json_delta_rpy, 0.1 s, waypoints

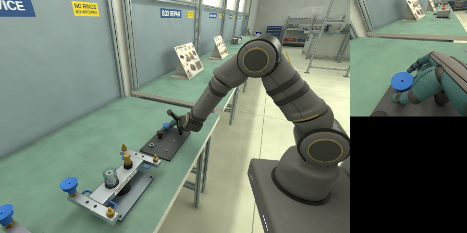R 500 -297 855, 73 -22 -65, -29 -96 0, 34, tips 13 7 105, 13 72 105, 5 37 62. Base. Camera 374 424 1301, 12 -87 -48, -99 -13 0

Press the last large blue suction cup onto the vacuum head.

{"arm": {"position": {"x": 0.0, "y": 0.3, "z": -0.1}, "rotation": {"roll": 0.1, "pitch": -0.2, "yaw": 1.0}, "thumb": {"thumb_x": 0.2, "thumb_y": 0.0, "thumb_z": -0.1}, "index": {"index_x": 0.0, "index_y": 0.2, "index_z": 0.0}, "middle": {"middle_x": 0.0, "middle_y": 0.0, "middle_z": 0.1}}, "base": {"forward": -0.1, "left": 0.8, "turn_left": 0.0}}
